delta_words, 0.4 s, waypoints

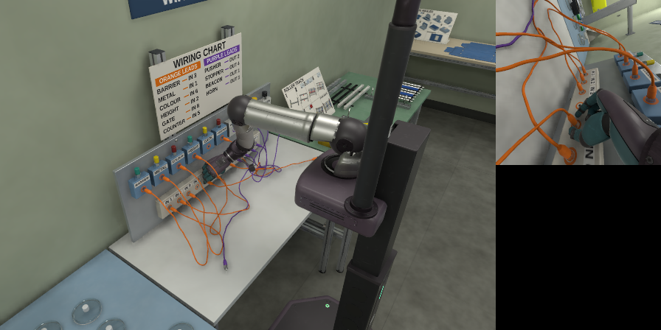R -176 971 1259, -51 83 24, -60 -14 -79, 11, tips 15 28 125, 15 65 126, 6 44 70, -10 40 63, -21 39 58. Base. Camera 1055, 0 58 82, 100 0 0

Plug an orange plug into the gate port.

R right 103 up 55 near 10 close 1t500500500i500500500m500500504r500500503l501499501 B500500500
